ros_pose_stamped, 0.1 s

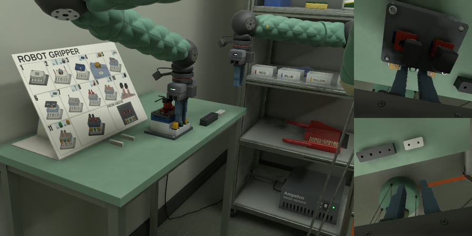R 633 -63 941, 0 0 -100, 39 -92 0, 26. L 621 206 854, 0 0 -100, 40 -92 0, 19. Base. Camera -242 906 1224, 74 -59 -32, -61 -79 4
right_pose: {position: {x: 0.6334, y: -0.0634, z: 0.9410}, orientation: {x: -0.980, y: -0.200, z: -0.001, w: 0.000}}
right_gripper: {position: 0.0258}
left_pose: {position: {x: 0.6212, y: 0.2063, z: 0.8540}, orientation: {x: 0.979, y: 0.202, z: -0.001, w: 0.001}}
left_gripper: {position: 0.0185}
base: {forward: 0.0000, left: 0.0000, turn_left: 0.000}

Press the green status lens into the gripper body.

right_pose: {position: {x: 0.6333, y: -0.0635, z: 0.9408}, orientation: {x: -0.980, y: -0.200, z: -0.001, w: 0.000}}
left_pose: {position: {x: 0.6208, y: 0.2076, z: 0.8818}, orientation: {x: 0.979, y: 0.202, z: -0.001, w: 0.000}}
